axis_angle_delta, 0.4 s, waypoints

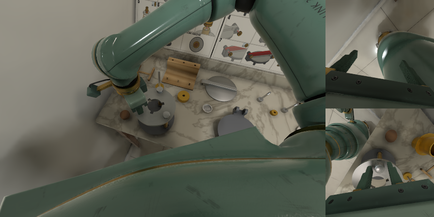R 341 20 966, 0 -1 -100, 96 29 0, 38. L 118 235 468, 0 0 -100, 0 -100 0, 110. Base. Head -15 64. Camera 127 -16 1351, 42 -11 -90, -26 -97 0

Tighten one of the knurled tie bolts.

right position: 0.0 0.0 0.1; rotation: -0.15 -0.12 -0.98 0.2; gripper: 3.4
left position: 0.0 0.0 0.0
base: 0.0 0.0 0.0
head: 0.0 -0.1
